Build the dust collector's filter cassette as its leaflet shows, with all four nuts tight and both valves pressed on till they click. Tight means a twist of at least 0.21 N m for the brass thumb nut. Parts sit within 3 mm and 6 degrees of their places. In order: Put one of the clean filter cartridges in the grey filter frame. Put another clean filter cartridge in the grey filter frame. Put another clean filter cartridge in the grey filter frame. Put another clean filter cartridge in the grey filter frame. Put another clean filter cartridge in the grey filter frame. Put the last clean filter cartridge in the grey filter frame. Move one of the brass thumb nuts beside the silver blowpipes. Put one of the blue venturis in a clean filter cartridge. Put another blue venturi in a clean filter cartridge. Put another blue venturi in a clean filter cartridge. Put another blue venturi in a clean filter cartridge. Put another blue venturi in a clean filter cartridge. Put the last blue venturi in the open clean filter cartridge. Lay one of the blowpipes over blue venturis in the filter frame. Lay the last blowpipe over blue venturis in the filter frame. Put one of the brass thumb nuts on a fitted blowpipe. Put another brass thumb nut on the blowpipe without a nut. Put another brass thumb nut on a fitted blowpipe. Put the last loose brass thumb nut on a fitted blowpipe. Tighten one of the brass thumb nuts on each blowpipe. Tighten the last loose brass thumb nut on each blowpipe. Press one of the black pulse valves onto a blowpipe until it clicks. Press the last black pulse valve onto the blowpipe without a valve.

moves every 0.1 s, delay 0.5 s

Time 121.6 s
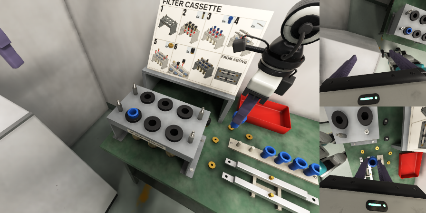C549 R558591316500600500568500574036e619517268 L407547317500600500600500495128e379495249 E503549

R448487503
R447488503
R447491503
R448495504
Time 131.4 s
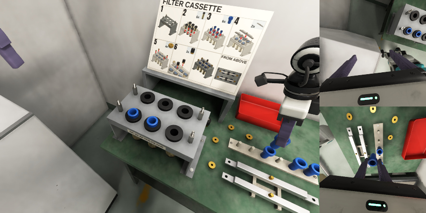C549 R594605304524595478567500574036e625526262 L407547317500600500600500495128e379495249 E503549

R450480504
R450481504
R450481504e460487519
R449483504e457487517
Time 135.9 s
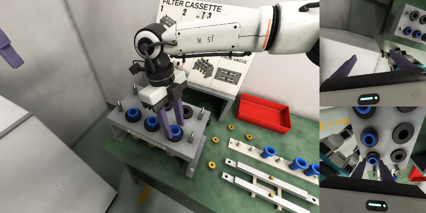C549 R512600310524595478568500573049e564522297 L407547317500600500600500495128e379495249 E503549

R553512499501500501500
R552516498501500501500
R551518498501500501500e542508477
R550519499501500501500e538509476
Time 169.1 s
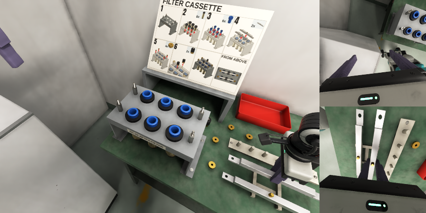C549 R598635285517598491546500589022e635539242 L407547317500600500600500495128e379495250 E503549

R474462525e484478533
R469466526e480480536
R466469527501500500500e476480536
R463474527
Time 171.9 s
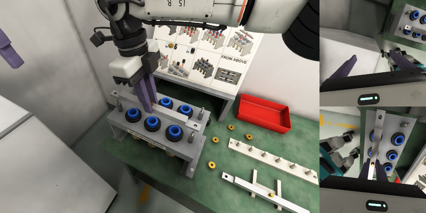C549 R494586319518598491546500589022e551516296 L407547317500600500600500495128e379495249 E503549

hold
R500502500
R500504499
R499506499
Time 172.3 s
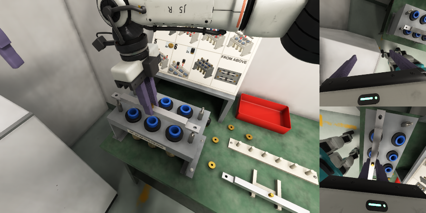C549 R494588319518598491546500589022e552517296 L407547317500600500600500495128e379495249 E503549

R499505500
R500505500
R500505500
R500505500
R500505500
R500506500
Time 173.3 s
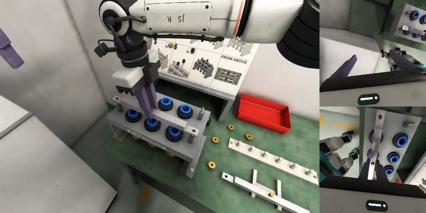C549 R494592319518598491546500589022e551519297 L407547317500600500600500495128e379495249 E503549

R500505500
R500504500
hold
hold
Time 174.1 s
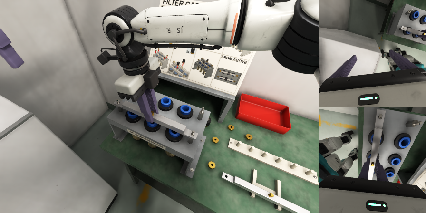C549 R494597319518598491546499589022e551522297 L407547317500600500600500495128e379495249 E503549

R500498500
R500490500
R500480500
R500476500
R500478500
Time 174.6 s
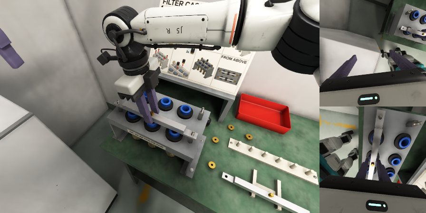C549 R494597319518598491546499589036e551522297 L407547317500600500600500495128e379495249 E503549

R500487500
hold
hold
hold
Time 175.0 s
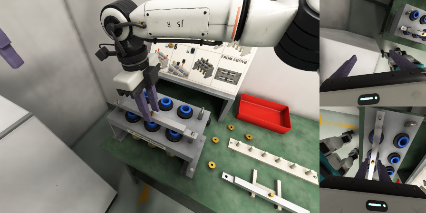C549 R494593319518598491546499589035e551520297 L407547317500600500600500495128e379495249 E503549

hold
hold
R500501499
hold
hold
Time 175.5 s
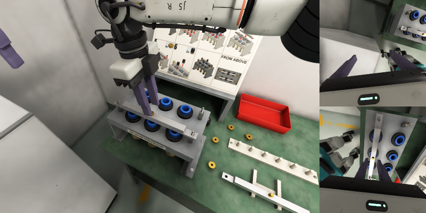C549 R494587319518598491546499589035e551517296 L407547317500600500600500495128e379495249 E503549

hold
B500500496
B500500485
B500500469
R502499501 L501499501 B500500454
L502499501 B500500443
R501499500 L502499501 B500500435
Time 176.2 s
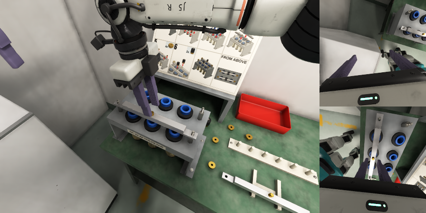C549 R494587319518598491546499589035e551517296 L407547317500600500600500495128e379495249 E503549

B500500431
B500500433
B500500439
B500500448
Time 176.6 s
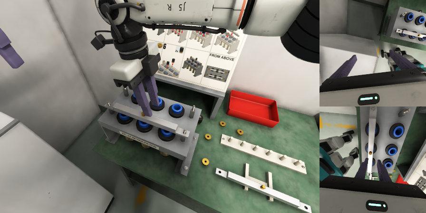C549 R495587319518598491546499589035e552517296 L407547317500600500600500495128e379495250 E503549

B500500461
L499500499 B500500476
L498500499
R499501500 L498502499
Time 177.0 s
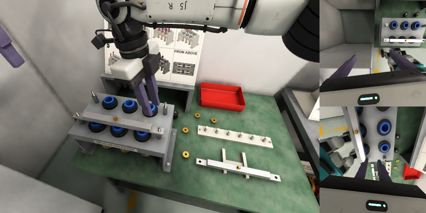C549 R495587319518598491546500589035e552517296 L408547318500600500600500494128e379494250 E503549

hold
hold
R500500500
hold
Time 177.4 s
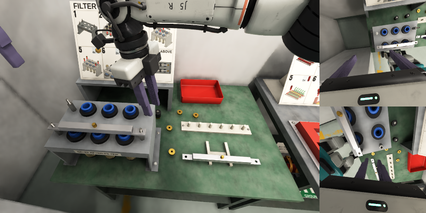C549 R494587319518598491546500589035e551517296 L408547318500600500600500495128e379494250 E503549

hold
R513503497500498501500
R528508495500496502510
R540512493501494503500
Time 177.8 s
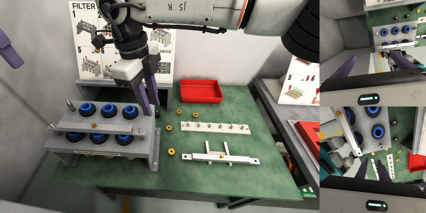C549 R494587319518598491546499589035e552517296 L407547317500600500600500495128e379495249 E503549

R544515491501493503500
R545516491501493503500
R544517490501493503500
R544518490500493503500
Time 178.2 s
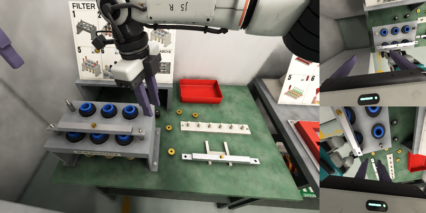C549 R496588319518598492545500589035e554517296 L407547317500600500600500495128e379495249 E503549

R544519490500493503500
R544520490500494503500
R543522489501494503500e544510477
R542524489501493503500
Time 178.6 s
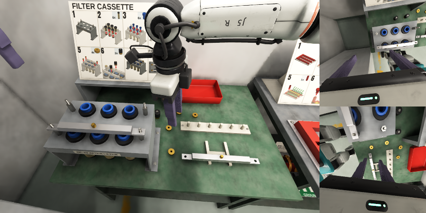C549 R515594315514599495536499593045e576518295 L407547317500600500600500495128e379495249 E503549

R540525489500493503500
R537529490500493503500
R534533491500493503500
R527536493500493502500
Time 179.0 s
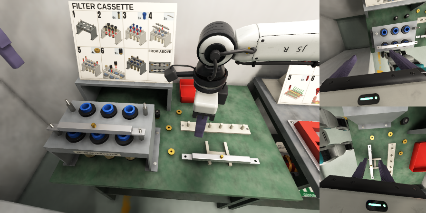C549 R534602311509600498526500596045e598523288 L407547317500600500600500495128e379495249 E503549

R518537495500494502500
R509531497
R503521499500499501500e500506500
R500510500
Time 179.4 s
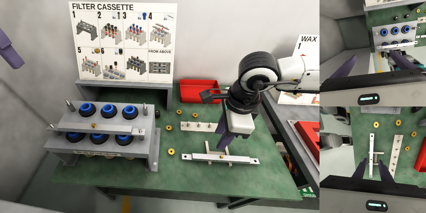C549 R551614306504600500516500599045e615530276 L407548317500600500600500495128e379495249 E503549

hold
R500500500
hold
R500502500
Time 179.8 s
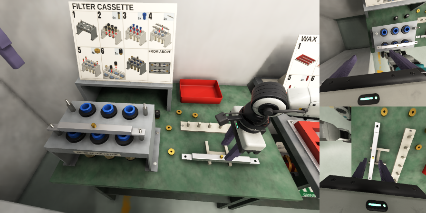C549 R560629304500600499508500600045e621537269 L407547317500600500600500495128e379495249 E503549

R500513501501499500500
R501525501
R501530501
R500527500500500500460
R500518500500500500460
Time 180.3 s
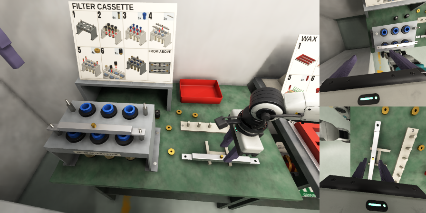C549 R560632304500600500507500600045e621537269 L407547317500600500600500495128e379495249 E503549

R500509500501500500460
R500503501501500500460
R500500500500500500478
hold
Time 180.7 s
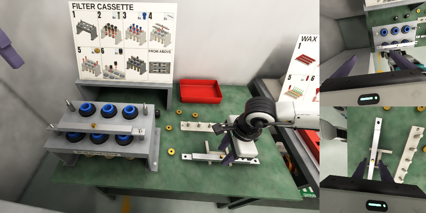C549 R560641304500600500506500600045e620542271 L407547317500600500600500495128e379495249 E503549

hold
hold
hold
hold
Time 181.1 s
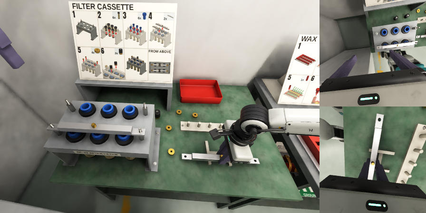C549 R560646304500600501506499600022e619544272 L407547317500600500600500495128e379495250 E503549

R500486500
R500470500
R500458501e506479494
R500453500e505477494
R500451500e505478493
R500451500
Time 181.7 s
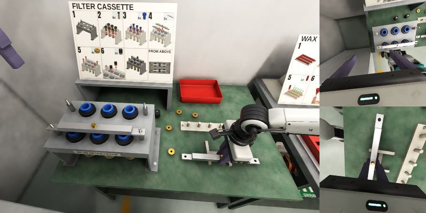C549 R560645304500600500506500600022e619544272 L407547317500600500600500495128e379495249 E503549

R500451500
R500451500
R500451500
R499452500
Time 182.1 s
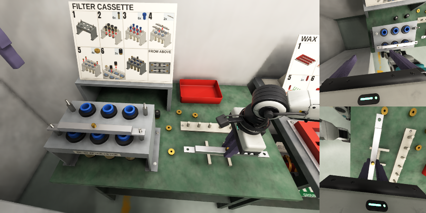C549 R560627304500600501506499600022e622537269 L407547317500600500600500495128e379495249 E503549

R500458500e498482497
R500467500e498485498
R500482500e498492499
hold
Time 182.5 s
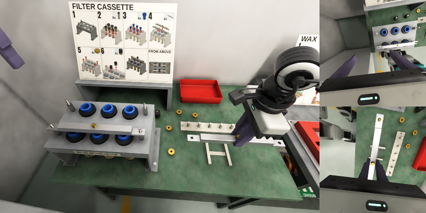C549 R560605304500600501506499600022e624528265 L407548317500600500600500495128e379495249 E503549

hold
hold
B500500501
B500500509
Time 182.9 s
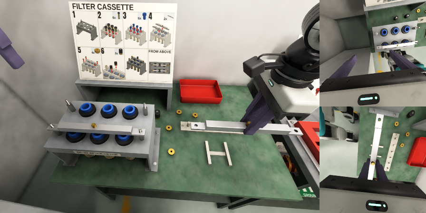C549 R560588304500600501506499600022e624521263 L407547317500600500600500495128e379495250 E503549

B500500523
R499497500 L499499499 B500500539
R498497500 L498499499 B500500553
B500500562
R499500500 B500500567
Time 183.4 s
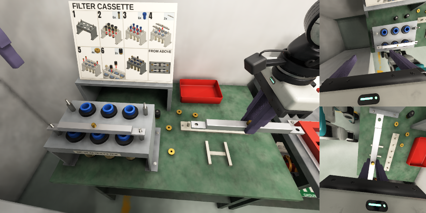C549 R560588304500600500506500600022e623521263 L407547317500600500600500495128e379495250 E503549

B500500568
B500500565
R500499500 B500500556
B500500544
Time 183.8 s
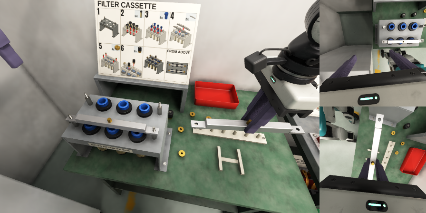C549 R560588304500600500506500600022e624520260 L407547317500600500600500495128e380495252 E503549

B500500530
R501500500 B500500515
R502501500 L501501501
hold
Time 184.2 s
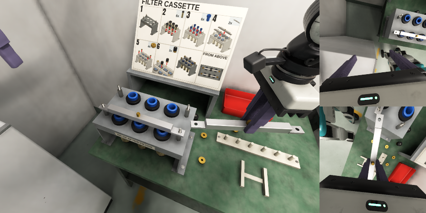C549 R560588304500600500506500600022e624520261 L407547317500600500600500495128e380495252 E503549

hold
R499500499
hold
hold
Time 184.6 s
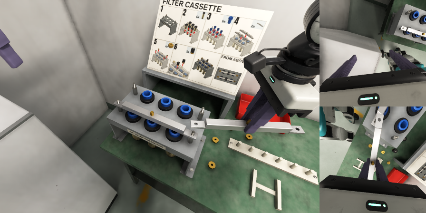C549 R560588304500600500506500600022e623520263 L407547317500600500600500495128e379495249 E503549

hold
R486495509500503500500
R472492519499506500500
R462491527499508500500
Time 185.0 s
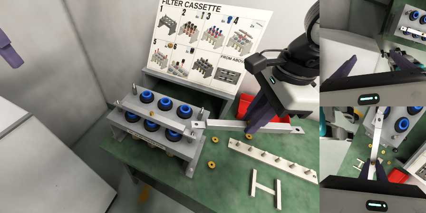C549 R560588304500600500506500600022e623521263 L407547317500600500600500495128e379495249 E503549

R457491530501509500500
R455491530501509500500
R455491531501509501500e456489529
R455491532501510501500
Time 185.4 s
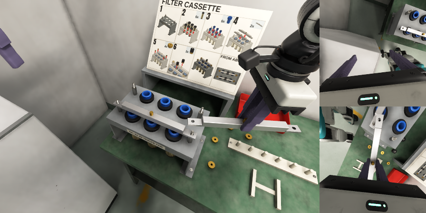C549 R556587307500600500509500600022e621520266 L407547317500600500600500495128e379495250 E503549

R455492532501510501500
R455494531501509500500
R455496531501509500500
R459501529502509500500
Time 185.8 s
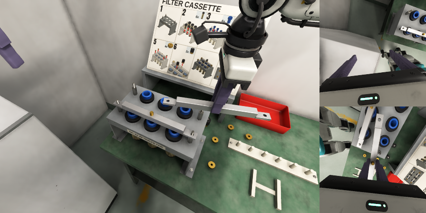C549 R538583319501600499522501597022e605516281 L407547317500600500600500495128e379495250 E503549

R465506525502508501500
R479511516501505501500
R492515507
R499515502501501500500
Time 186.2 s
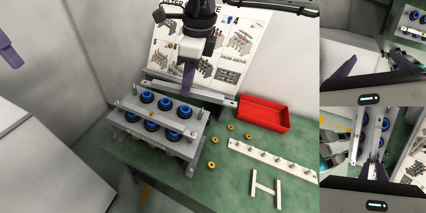C549 R518580333501600499536501593022e583513291 L407547317500600500600500495128e379495249 E503549

R501513500
hold
hold
R500500500
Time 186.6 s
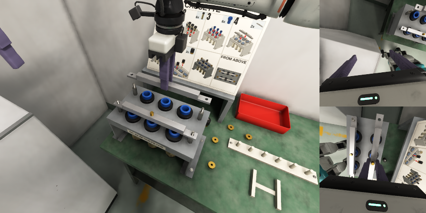C549 R505584341500600499545501589022e565516296 L407547317500600500600500495128e379495249 E503549

hold
hold
R501502500
R501504500
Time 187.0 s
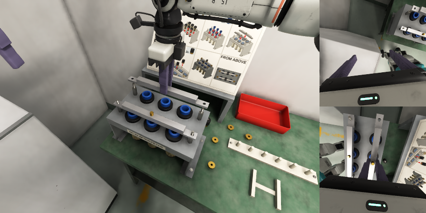C549 R505588342500600500546500589022e565519297 L407547317500600500600500495128e379495249 E503549

R501505500
R501505500
R501505500
R500505500
R500505500
R500505500
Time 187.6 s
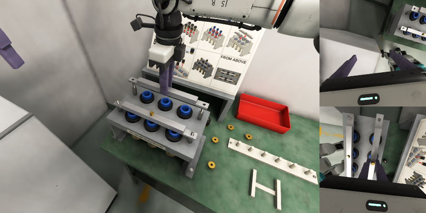C549 R505590342500600500546500589022e565519297 L407547317500600500600500495128e379495249 E503549

R500505500
R500505500
R500506500
R500506500
